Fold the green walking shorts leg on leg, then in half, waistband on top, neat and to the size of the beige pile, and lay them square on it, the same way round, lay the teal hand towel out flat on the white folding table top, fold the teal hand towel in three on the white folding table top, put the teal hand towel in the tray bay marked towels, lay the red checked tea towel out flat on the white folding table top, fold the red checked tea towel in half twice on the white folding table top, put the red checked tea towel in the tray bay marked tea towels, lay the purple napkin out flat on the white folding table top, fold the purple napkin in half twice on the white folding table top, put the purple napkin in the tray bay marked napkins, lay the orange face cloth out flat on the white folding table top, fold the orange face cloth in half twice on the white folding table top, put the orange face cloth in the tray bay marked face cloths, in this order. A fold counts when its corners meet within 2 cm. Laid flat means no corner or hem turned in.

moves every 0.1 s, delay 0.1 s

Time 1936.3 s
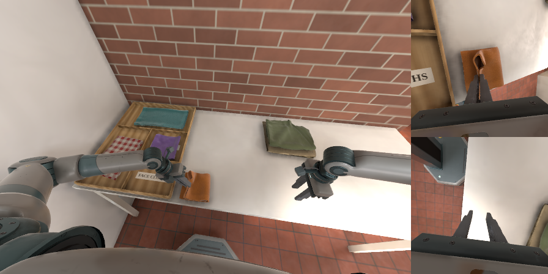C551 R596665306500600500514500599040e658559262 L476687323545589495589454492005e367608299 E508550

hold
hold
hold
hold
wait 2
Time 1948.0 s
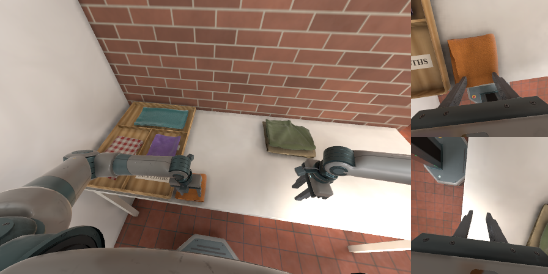C551 R596665306500600500514500599040e658559263 L480688314506600499599494489077e391617313 E508550

L500493520
hold
L499498506
hold
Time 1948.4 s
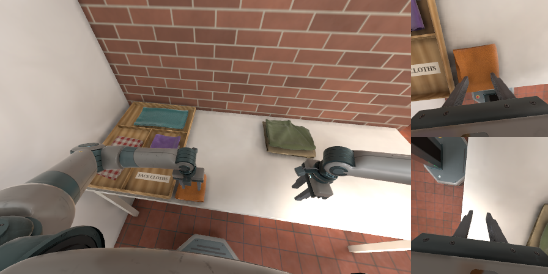C551 R596665306500600500514500599040e658559262 L480685320500600500599500489066e395614318 E508550

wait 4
L499500499
L498500499
hold
hold
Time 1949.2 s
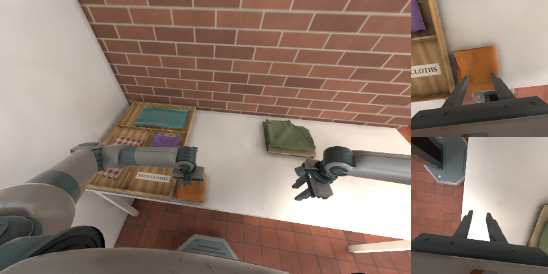C551 R596665306500600500514500599040e658559262 L480685321500600500599500488066e395614318 E508550

hold
L499507499
L499515498
L499521498
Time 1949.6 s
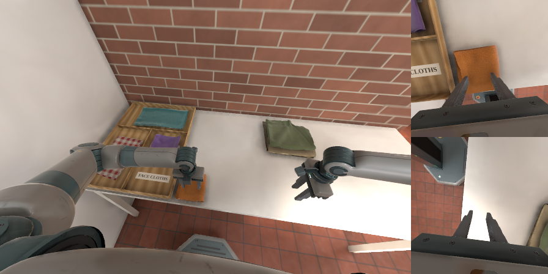C551 R596665306500600500514500599040e658559262 L480686321500600500599500488066e395614318 E508550

L499522499
L499518498
L500511496
L501506491
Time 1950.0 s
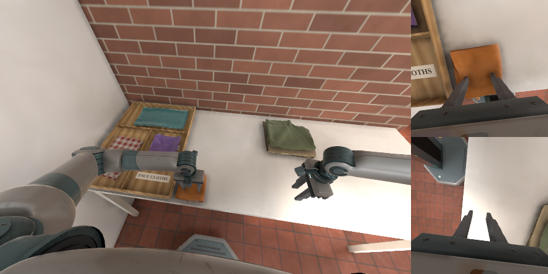C551 R596665306500600500514500599040e658559262 L480692321500600500599500489066e395617316 E508550

L503503486
L505503480
L506503477
L505502475
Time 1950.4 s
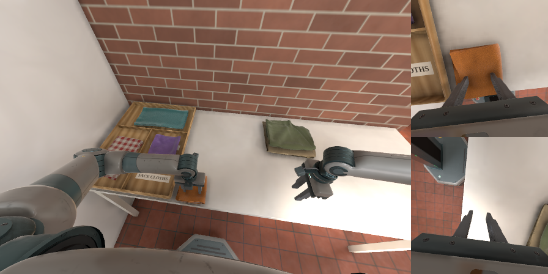C551 R596665306500600500514500599040e658559263 L481692317500600501599500489066e396618315 E508550

L505502476e506507498
L504502477
L504503479
L503503482
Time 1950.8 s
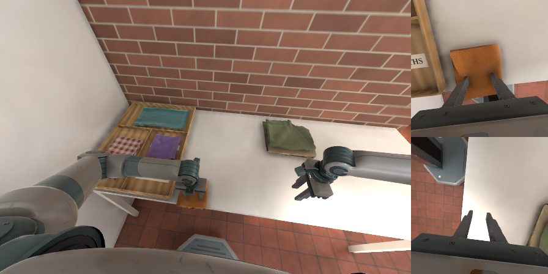C551 R596665306500600500514500599040e658559263 L483692310500600501599500489066e398621314 E508550

L503503485
hold
hold
L499503495
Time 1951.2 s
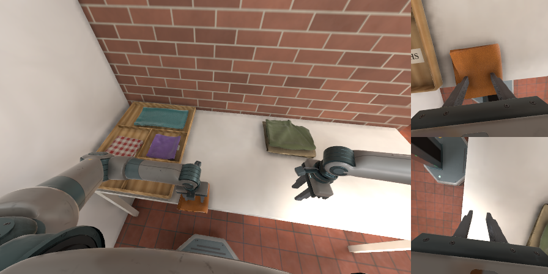C551 R596665306500600500514500599040e658559263 L484692308500600501599500489066e399622314 E508550

L499503496
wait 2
L498503494
L498503491
hold
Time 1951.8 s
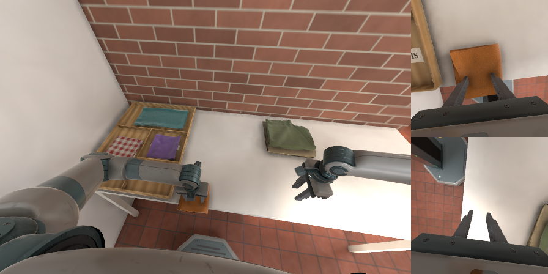C551 R596665306500600500514500599040e658559263 L484692307500600501599500489066e399622313 E508550

hold
hold
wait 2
L498500497
L498497498
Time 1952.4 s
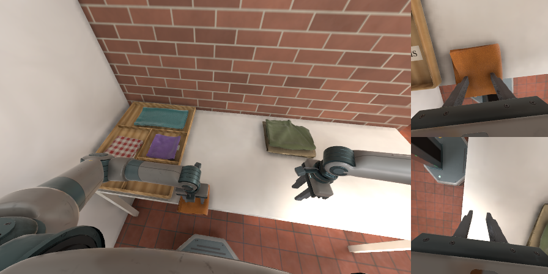C551 R596665306500600500514500599040e658559263 L484692306500600501599500488066e399623313 E508550

L499491498
L498485498
L498475497
L497467496
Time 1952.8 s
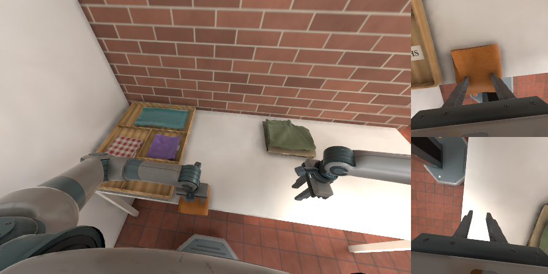C551 R596665306500600500514500599040e658559262 L484690305500600500599500488066e399622313 E508550

L497466496
L497470496
L497480497
hold
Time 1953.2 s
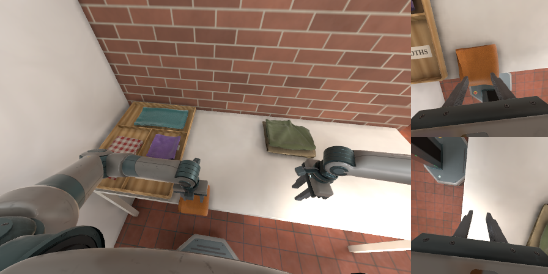C551 R596665306500600500514500599040e658559262 L483680304500600500599500489066e399619316 E508550

hold
L499498499
hold
hold
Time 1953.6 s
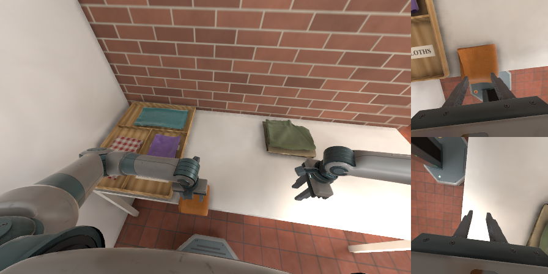C551 R596665306500600500514500599040e658559262 L483678304500600500599500488066e399619317 E508550

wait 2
L499500501 B499500500
L499500502 B497500500
L500499504 B496500500
L500499505 B495500500
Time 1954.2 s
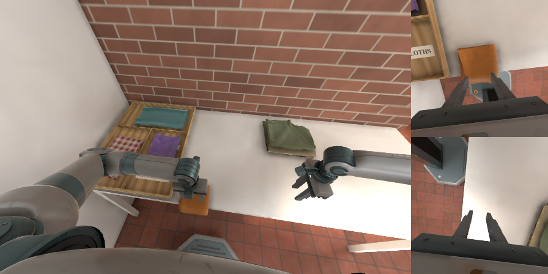C551 R596665306500600500514500599040e658559262 L483678304500600500599500489066e399619316 E508550

L500499507e501494505 B493500500
L501500509 B492500500
L501499510 B491500500
L501499512 B490500500
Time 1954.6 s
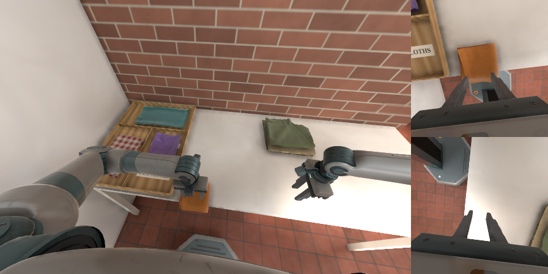C551 R596665306500600500514500599040e658559263 L483678307500600500599500488066e400618318 E508550

L501499514 B488500500
L501499515 B488500500
L501500516 B487500499
L502500517 B486500499
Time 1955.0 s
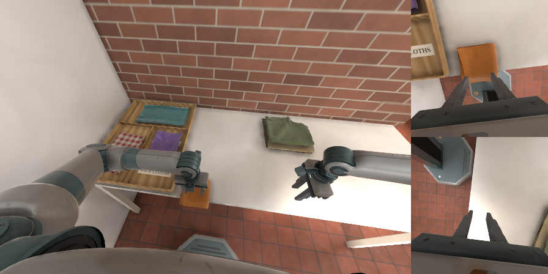C551 R596665306500600500514500599040e658559263 L484678311500600500599500488066e400616320 E508550

L502500519 B485500500
L502499519 B485501500
L502499520 B484501500
L502499521 B483500500
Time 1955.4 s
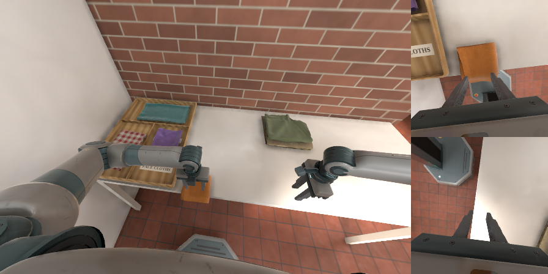C551 R596665306500600500514500599040e658559263 L485678317500600500599500489066e400615321 E508550

L502499521 B483500500
L503499522 B483500499
L503499522 B483500499
L503499522 B483500500
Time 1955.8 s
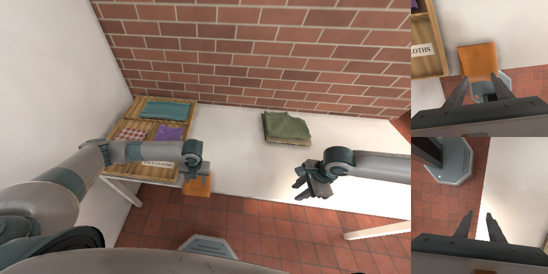C551 R596665306500600500514500599040e658559262 L486678325500600500599500488066e401613323 E508550

L503499522e505492508 B483500500
L502499522 B483500500
L502499522 B483500500
L502499521 B484500500
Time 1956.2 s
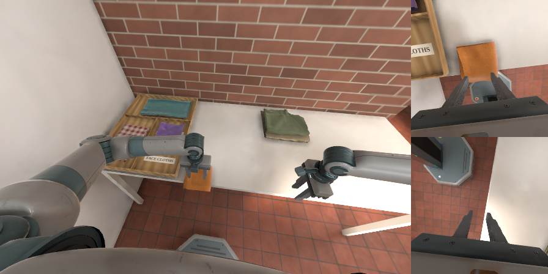C551 R596665306500600500514500599040e658559263 L487678331500600500599500488066e402611325 E508550

L502499520 B485500500
L502500520 B485500500
L502500519 B486501499
L502499518 B487501499
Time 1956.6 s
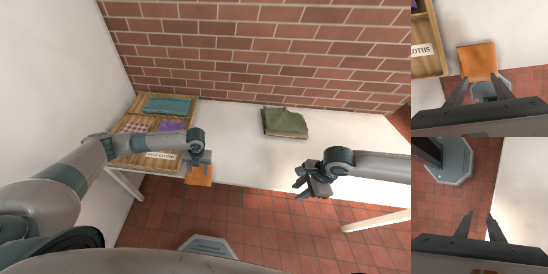C551 R596665306500600500514500599040e658559263 L488678338500600500599500488066e404609327 E508550

L502499516 B487500500
L501499515 B488500500
L502499513 B490500500
L501499512 B491500500
